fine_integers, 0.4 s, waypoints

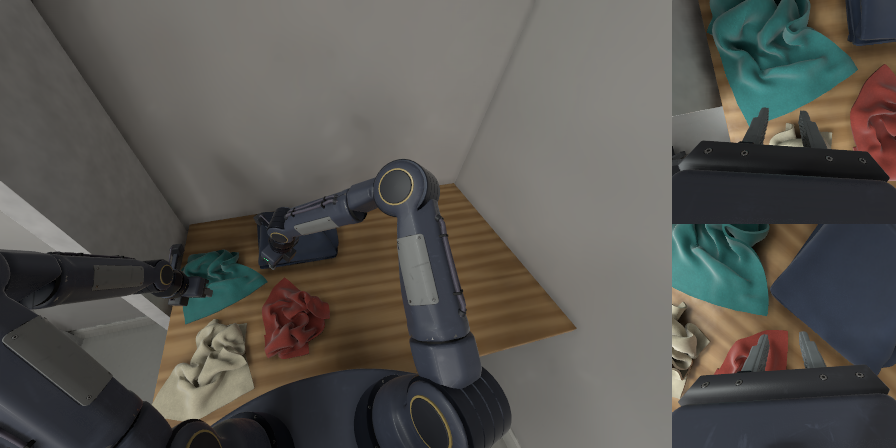R 530 69 927, 23 21 -95, 70 -72 1, 42. L 469 300 916, 30 -6 -95, -21 -98 0, 42. Base. Head -12 48. Camera 51 -16 1602, 65 -14 -74, -21 -98 0
52987,6860,92703,-27757,-11283,-4473,4174,46880,29957,91649,30567,-3304,4826,4180,0,0,0,-2100,8378

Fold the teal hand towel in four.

53423,14494,85262,-28797,-8499,-5026,4174,45600,35326,85068,31131,2389,5345,4180,-3,8,5,-2110,8401
